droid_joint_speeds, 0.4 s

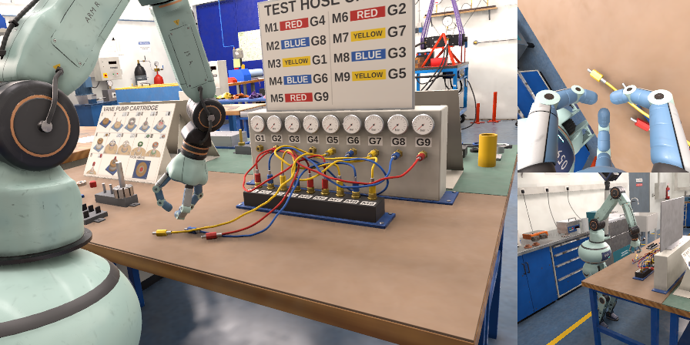R joints -1 29 125 40 35 30, 332 101 858, -17 37 -91, 39 -83 -40, 22, tips 0 -19 133, 16 9 133, -16 10 132. Torso joints 280. Base. Camera -315 -592 1179, 80 55 -25, 55 -83 -9

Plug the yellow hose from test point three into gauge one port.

[-0.16, 0.18, -0.01, 0.20, -0.16, -0.15, 0.85, 0.000, 0.000, 0.000, 0.000, 0.000, 0.000, 0.000, 0.000, 0.000, 0.000, 0.000, 0.000, 0.000]
